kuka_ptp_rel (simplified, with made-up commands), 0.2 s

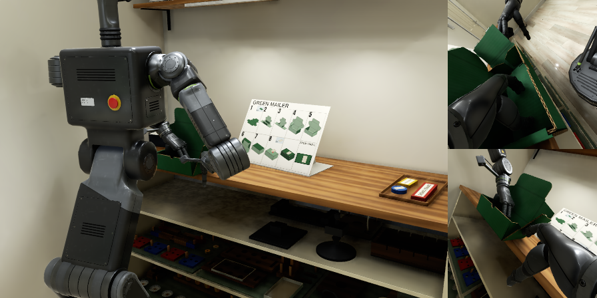R joints -31 40 -19 121 -16 -8 46, 299 -160 855, 45 34 -83, 78 32 55, 96, tips 15 -12 123, 23 104 124, 6 107 125, -10 40 66, -21 39 59. L joints 85 20 -130 81 -33 26 90, 424 31 837, 9 -3 -100, 23 97 -1, 63, tips 16 -7 124, 24 -85 124, 6 -85 125, -10 -40 66, -22 -39 60. Torso joints 391. Base. Camera -1172 -860 1367, 89 37 -25, 38 -93 -3

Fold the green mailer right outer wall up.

R: PTP_REL {A1 0.01, A2 0.06, A3 -0.07, A4 0.07, A5 0.11, A6 -0.20, A7 0.03}
L: PTP_REL {A1 -0.02, A2 -0.03, A3 0.01, A4 -0.07, A5 0.02, A6 0.04, A7 -0.01}
L: GRIP(60.6)
